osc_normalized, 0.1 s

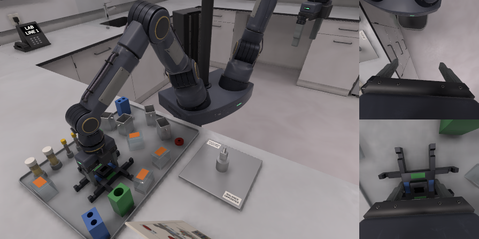R 212 -645 922, -1 0 -100, -35 94 1, 78. L 356 124 1226, 0 0 -100, 0 100 0, 110. Base. Camera 706 -691 1471, -64 46 -62, 60 80 -2

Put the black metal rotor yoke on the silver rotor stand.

[0.001, 0.000, 0.050, 0.000, 0.000, 0.000, -0.23, 0.000, 0.000, 0.000, 0.000, 0.000, 0.000, -1.00, 0.000, 0.000, 0.000]
